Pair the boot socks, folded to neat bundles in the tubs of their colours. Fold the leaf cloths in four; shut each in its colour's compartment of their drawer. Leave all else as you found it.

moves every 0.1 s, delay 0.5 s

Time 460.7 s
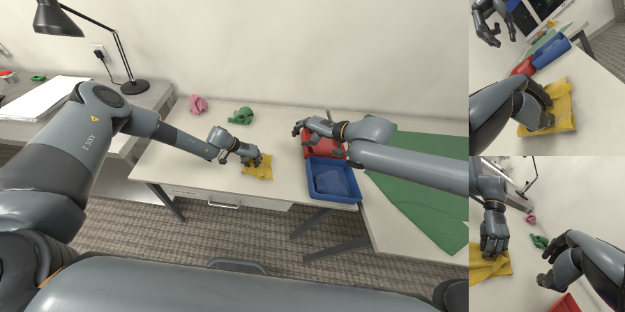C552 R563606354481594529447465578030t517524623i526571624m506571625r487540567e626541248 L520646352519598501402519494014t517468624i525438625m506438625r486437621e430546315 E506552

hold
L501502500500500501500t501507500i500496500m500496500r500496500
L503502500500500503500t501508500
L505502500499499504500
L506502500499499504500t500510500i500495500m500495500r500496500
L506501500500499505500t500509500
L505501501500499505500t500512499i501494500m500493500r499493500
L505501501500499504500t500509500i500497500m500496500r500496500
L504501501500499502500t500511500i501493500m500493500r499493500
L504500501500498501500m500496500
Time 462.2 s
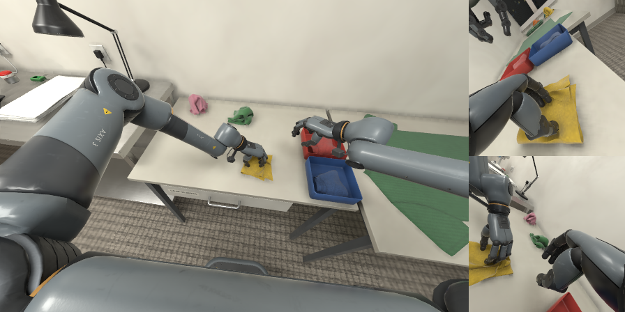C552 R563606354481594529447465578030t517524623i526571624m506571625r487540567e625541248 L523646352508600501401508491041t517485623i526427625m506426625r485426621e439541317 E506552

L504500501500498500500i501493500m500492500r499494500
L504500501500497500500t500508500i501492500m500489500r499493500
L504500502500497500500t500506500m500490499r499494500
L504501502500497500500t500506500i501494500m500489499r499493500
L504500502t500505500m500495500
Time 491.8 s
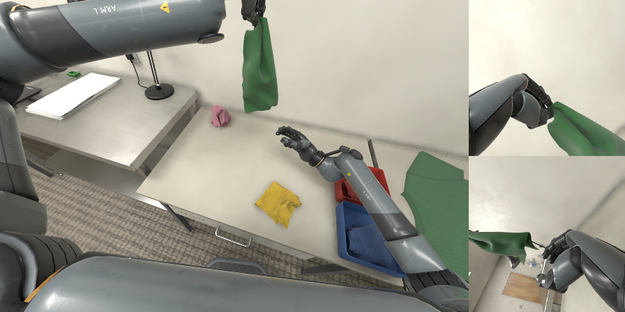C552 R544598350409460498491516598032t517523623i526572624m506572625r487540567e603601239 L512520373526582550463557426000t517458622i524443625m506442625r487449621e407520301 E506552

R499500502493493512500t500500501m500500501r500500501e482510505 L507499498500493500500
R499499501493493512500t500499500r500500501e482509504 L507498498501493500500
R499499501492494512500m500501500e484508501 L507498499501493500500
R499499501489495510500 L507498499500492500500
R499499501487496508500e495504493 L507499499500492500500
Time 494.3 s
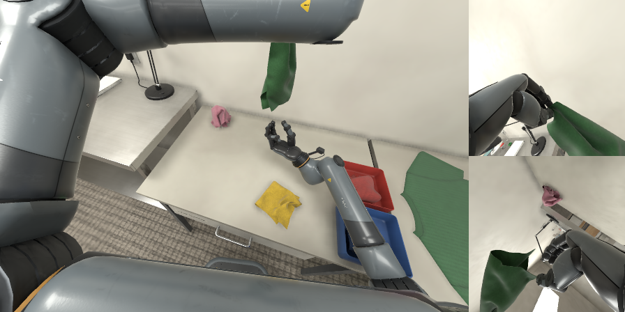C552 R539593357462416538432553551031t517523624i526570624m506571625r487540567e588612237 L528518371491582557513557419000t517458622i524443624m506442625r487449621e447511310 E506552

hold
hold
hold
hold
hold
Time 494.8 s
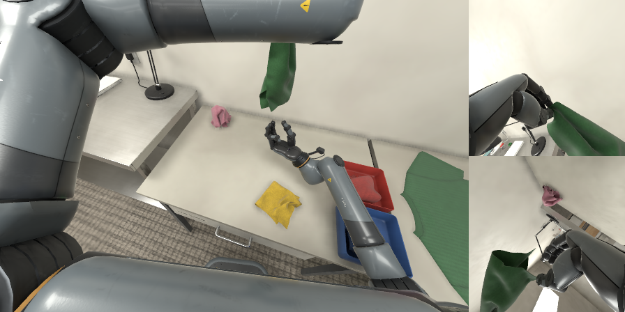C552 R539593357462416538432553551031t517523624i526570624m506571625r487540567e588612237 L528518371491582557513557419000t517458622i524443624m506442625r487449621e447511310 E506552

hold
hold
hold
hold
hold
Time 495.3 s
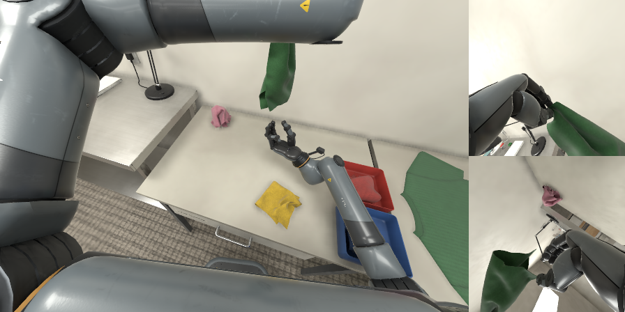C552 R539593357462416538432553551031t517523624i526570624m506571625r487540567e588612237 L528518371491582557513557419000t517458622i524443624m506442625r487449621e447511310 E506552

hold
hold
hold
hold
hold
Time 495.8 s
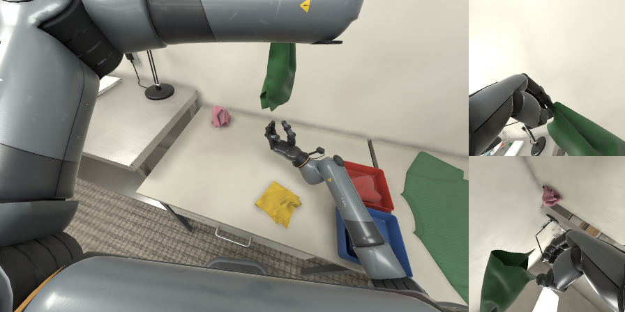C552 R539593357462416538432553551031t517523624i526570624m506571625r487540567e588612237 L528518371491582557513557419000t517458622i524443624m506442625r487449621e447511310 E506552

hold
hold
hold
hold
hold
R499496501
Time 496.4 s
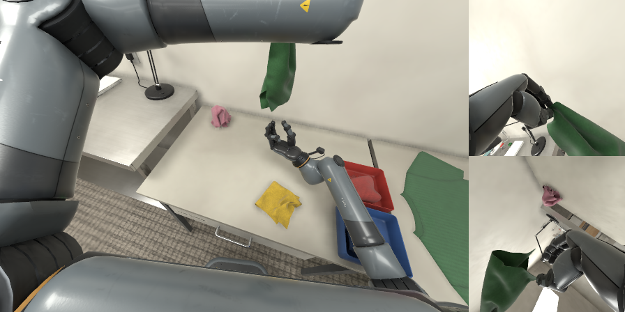C552 R539593357462416538432553551031t517523624i526570624m506571625r487540567e588612237 L528518371491582557513557419000t517458622i524443624m506442625r487449621e447511310 E506552

R497493503
R494489505
R493487506
R493486507
R493486507499500499500t500501500
R493485506m500499500
R494485506 L500499500
R495487506
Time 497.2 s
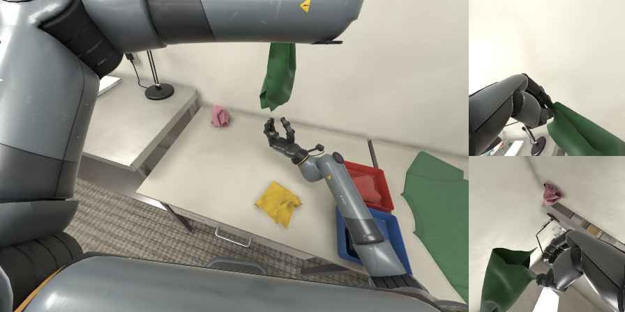C552 R537589359462416538432553551031t517523624i526570624m506571625r487540567e589611238 L528518371491582557513557419000t517458622i524443624m506442625r487449621e447511310 E506552

R495489505
R495491504
R497493502
R499497501
hold
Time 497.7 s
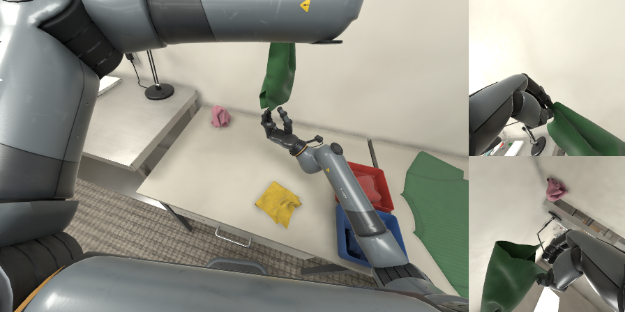C552 R534581363461416538433554550030t517524624i526570624m506570625r487540567e591609243 L528518371491582557513557419000t517458622i524443624m506442625r487449621e447511310 E506552

hold
Rt500503500i500498500m500497500
Rt500505500i500496500m500495500
Rt500505500i500496500m500495500
Rt500501500i500498500m500499500
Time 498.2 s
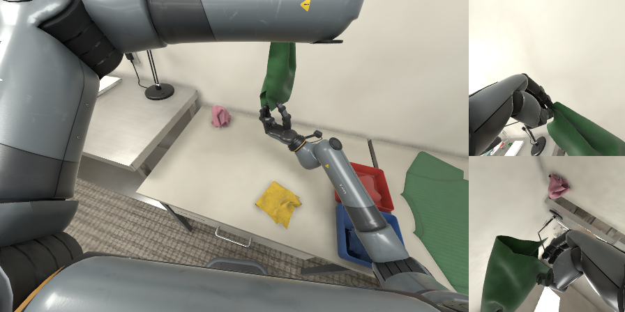C552 R532578364461416538433554550030t517524624i526570624m506570625r487540567e593608246 L528518371491582557513557419000t517458622i524443624m506442625r487449621e447511310 E506552

Rt501508498i500497499m500496498r500500499
Rt500501500i500498500m500499500r500500499
Rt500505499i500498500m500497500
Rt501513496i499493499m500493498r500500498
Rt500502500i500497500m500497500r500500501
Rt500499502i500497501m500498501r500500501
Rt500498501i500499500m500500501
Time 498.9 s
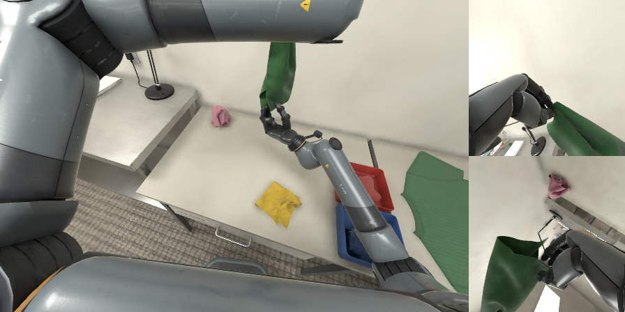C552 R532578364461416538433554550017t517531623i525565624m506564624r487540567e593608246 L528518371491582557513557419000t517458622i524443624m506442625r487449621e447511310 E506552

Rt502516494i499491497m500491496r500500498
Rt500502500i500496500m500497500r500500501
Rt499498502m500498501r500500501
Rt499493502i500504501m500498502
Rm500496501
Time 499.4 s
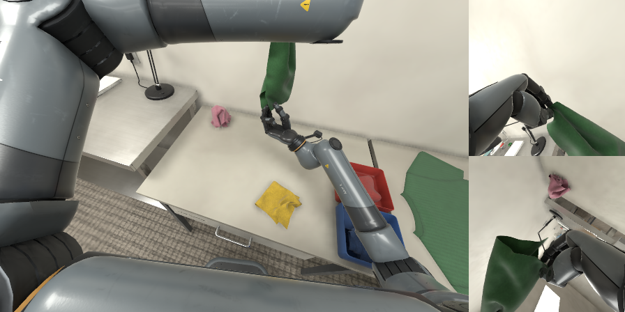C552 R532578364461416538433554550009t517535623i525561625m506560624r487540566e593608246 L528518371491582557513557419000t517458622i524443624m506442625r487449621e447511310 E506552

Rm500495500
Rm500494500
Rt500504499i500498499m500498499
Rt502518494i499491497m500493495r500500498
Rt504530487i499484495m500488492r500500497
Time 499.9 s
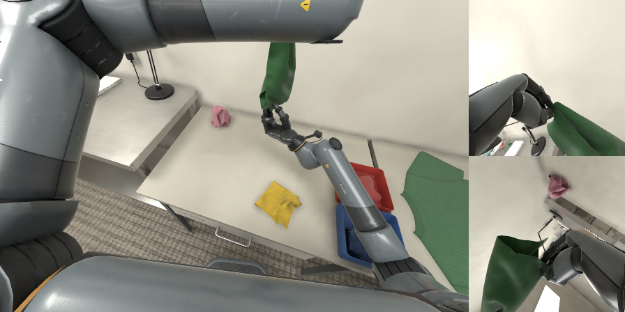C552 R532578364461416538433554550004t517536623i525559625m506555625r487540567e593608246 L528518371491582557513557419000t517458622i524443624m506442625r487449621e447511310 E506552

Rt504532484i499484494m500486491
Rr500500497
Ri499486494m500486492r500500497
Rt504528485r500500497
Rr500500497
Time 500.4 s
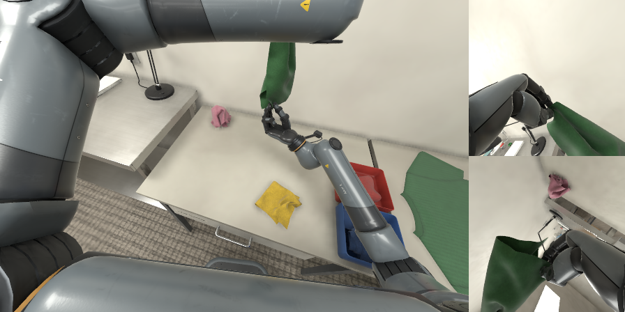C552 R532578364461416538433554550000t518540622i524556623m506549623r487540566e593608246 L528518371491582557513557419000t517458622i524443624m506442625r487449621e447511310 E506552

Ri499485493m500485491r500500497
Rt504528485
Rr500501498
Rr500501498
hold
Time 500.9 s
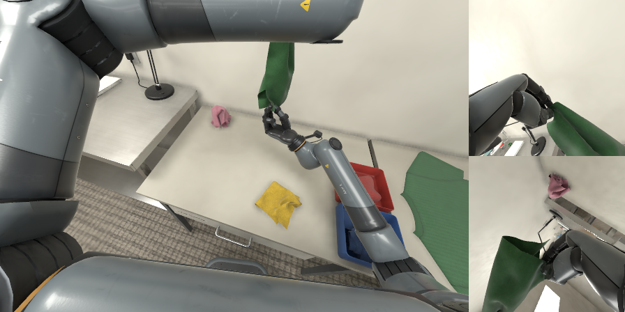C552 R532578364461416538433554550000t518544621i524555623m506548623r487540561e593608246 L528518371491582557513557419000t517458622i524443624m506442625r487449621e447511310 E506552

Rr500501499
hold
Rr500502499
hold
Ri499484493
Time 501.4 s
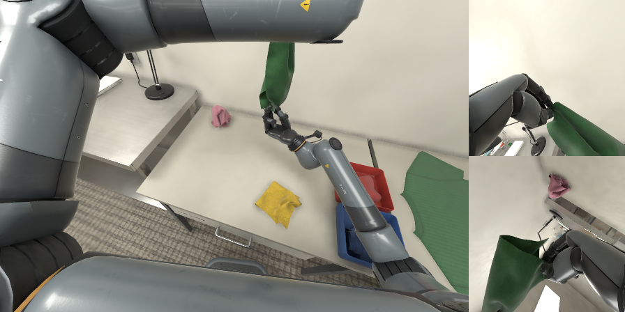C552 R532578364461416538433554550000t518544621i524555623m506547623r487541558e593608246 L528518371491582557513557419000t517458622i524443624m506442625r487449621e447511310 E506552

hold
hold
hold
Rt504529484
hold
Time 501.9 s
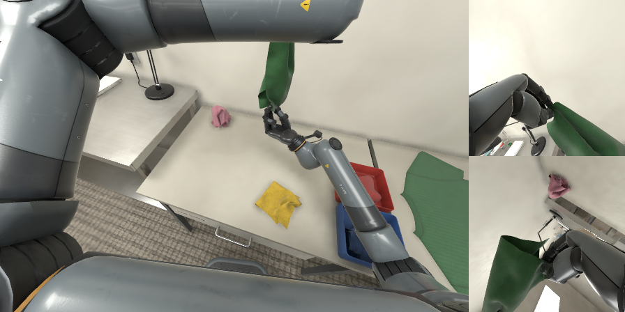C552 R532578364461416538433554550000t518544621i524555623m506547623r486543556e593608246 L528518371491582557513557419000t517458622i524443624m506442625r487449621e447511310 E506552

hold
hold
hold
hold
hold
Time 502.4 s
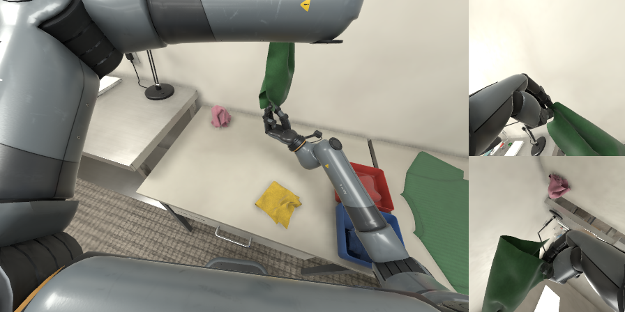C552 R532578364461416538433554550000t518544621i524555624m506547623r486543556e593608246 L528518371491582557513557419000t517458622i524443624m506442625r487449621e447511310 E506552

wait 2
R502499499503501497500 L495501503500502499500
R505498497507501494500 L490502506499505497500
R507496496510500490500 L485504508499509495500
R508495495512500487500 L482505509499511494500e463509499
R509494494513500487500 L481506510499512494500e462510497
R509493494514500487500m500485491 L481507509499512494500e462513496
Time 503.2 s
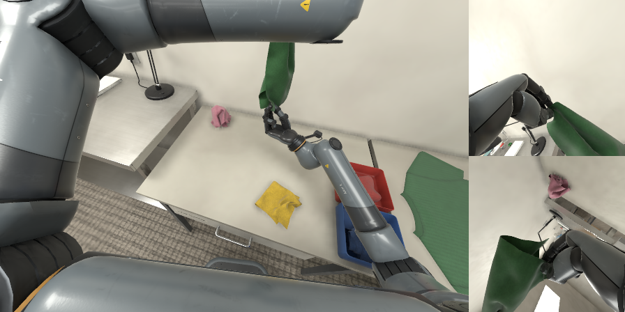C552 R532578364461416538433554551000t518544621i524555624m506547623r486543556e592608246 L528518371491582557513557419000t517458622i524443624m506442625r487449621e447511310 E506552

R509493495514500487500 L482508508499511493500e464515495
R508492496513500487500 L483509508499511493500e466515493
R507491497513500486500 L483510508499512494500
R506490497514500486500 L483510507499512494500
R505490496512499486500 L483511506497511491500
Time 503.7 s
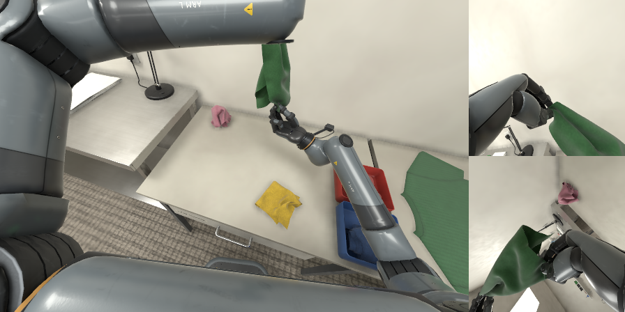C552 R536576361444420521445555562000t518544621i524555624m506547623r486543556e594606246 L520520376509583555503555417000t517458622i524443624m506442625r487449621e432515310 E506552

R504489497510499485500 L483512506495509489500
R504488497509499483500e519480507 L484514505494509489500
R504486497509498483500 L484516505494509489500
R504485497509498483500 L484517505494509489500
R504485498508499483500 L484518505494509489500
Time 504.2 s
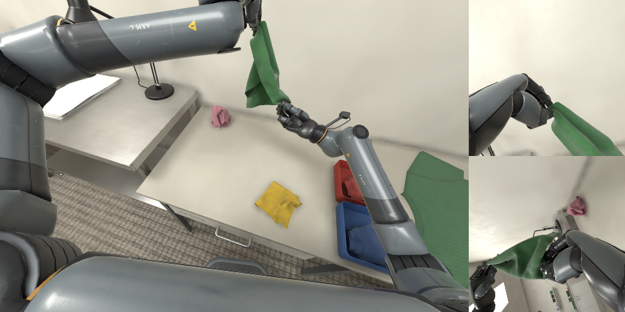C552 R540572358425434503458551576000t518544621i524555624m506547623r486543556e598603248 L512525380531582549492554416000t517458622i524443624m506442625r487449621e414523306 E506552

R503484497508499483500 L485519505494508489500
R502483497509499484500m500485491 L485521505494508489500
R502483498509499484500 L486521504494509489500i498521490m500513494e487505488
R501482498508498483500 L486523503494509489500e489502489
R501482498508499485500 L487521502495508490500
